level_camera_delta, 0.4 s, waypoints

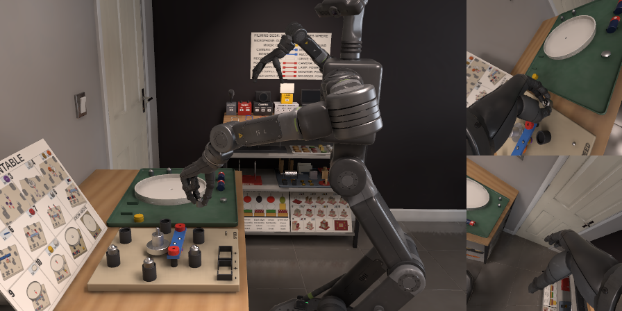R 151 170 1711, 0 100 0, -97 0 24, 96, tips 15 -12 123, 21 106 124, 4 106 125, -13 107 122, -28 104 102. L -85 421 1004, 0 100 0, 82 0 -57, 14, tips 14 -33 124, 24 -62 125, 6 -62 125, -10 -43 56, -22 -42 50. Base. Camera 524, 0 28 96, 100 -1 0

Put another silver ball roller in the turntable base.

R499500501500500500500 L500507422500507500487t502484495i499509497m500506498r500500500l500500500 B500500500
